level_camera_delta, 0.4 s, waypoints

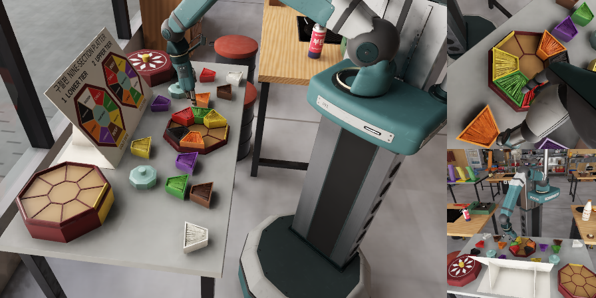R -81 692 1082, 20 84 51, 5 51 -86, 53, tips 15 1 124, 15 93 126, 6 43 74. Base. Camera 793, 2 67 75, 100 -3 0

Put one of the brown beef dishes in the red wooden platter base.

R543500561526575536501t500500500i500500500m500500500 B500500500
